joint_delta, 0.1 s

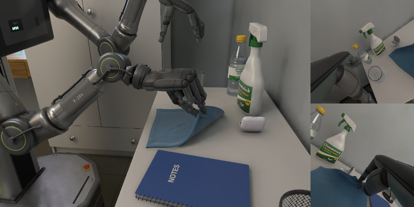R joints 25 10 105 -6 -58 15, 780 -280 81, 57 -6 -82, 81 -7 58, 0, tips 18 43 148, 20 60 149, 8 54 75, -12 51 66, -26 49 60. L joints 55 -10 100 -14 -116 12, 707 45 207, 0 0 -100, -100 0 0, 114, tips 18 13 147, 25 -124 148, 5 -124 149, -15 -125 145, -33 -123 122. Torso joints 648. Camera 757 -850 364, -15 89 -42, 99 15 -4

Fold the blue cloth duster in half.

R453548531657591417500t505539481i508462478m500500500r500500500l501499500 L500500500499501500500
